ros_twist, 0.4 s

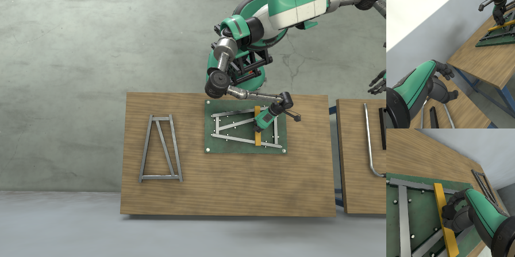R 527 -225 78, -2 -1 -100, 43 -91 0, 38, tips 16 20 124, 24 73 125, 6 74 125, -10 43 56, -22 42 51. L 585 357 169, 27 -33 -91, -58 70 -42, 36, tips 15 -21 124, 23 -72 126, 6 -73 126, -10 -41 66, -21 -40 59. Base. Camera 527 -625 1200, -11 5 -99, 40 92 0

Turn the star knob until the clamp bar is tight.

right_twist: {linear: {x: -0.001, y: 0.000, z: 0.000}, angular: {x: 0.00, y: 0.01, z: 0.51}}
right_gripper: {position: 0.043}
right_thumb: {thumb_x: -0.002, thumb_y: -0.054, thumb_z: 0.012}
right_index: {index_x: 0.005, index_y: 0.030, index_z: 0.005}
right_middle: {middle_x: 0.001, middle_y: 0.029, middle_z: 0.007}
right_ring: {ring_x: 0.000, ring_y: 0.000, ring_z: 0.000}
right_little: {little_x: 0.000, little_y: 0.000, little_z: 0.000}
left_twist: {linear: {x: 0.000, y: 0.000, z: 0.000}, angular: {x: 0.00, y: 0.00, z: 0.00}}
left_gripper: {position: 0.036}
left_thumb: {thumb_x: 0.000, thumb_y: 0.000, thumb_z: 0.000}
left_index: {index_x: 0.000, index_y: 0.000, index_z: 0.000}
left_middle: {middle_x: 0.000, middle_y: 0.000, middle_z: 0.000}
left_ring: {ring_x: 0.000, ring_y: 0.000, ring_z: 0.000}
left_little: {little_x: 0.000, little_y: 0.000, little_z: 0.000}
cmd_vel: {linear: {x: 0.000, y: 0.000}, angular: {z: 0.000}}
